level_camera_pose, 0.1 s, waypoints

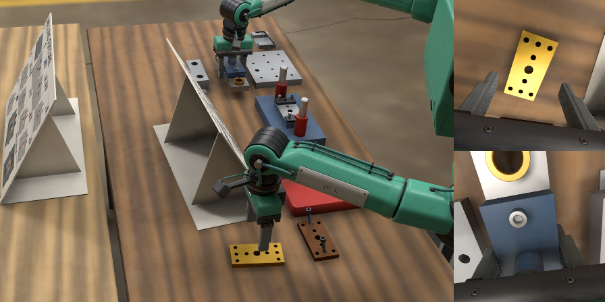R 61 930 1613, 0 100 0, -97 0 -24, 56. L 108 878 883, 0 100 0, -25 0 97, 76. Camera 958, 3 61 79, 100 -5 0
R515732653500600500403500476056 L527719471500600500475500597076

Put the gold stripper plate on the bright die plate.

R516730653500600499403500475046 L527721470499600500475500597076
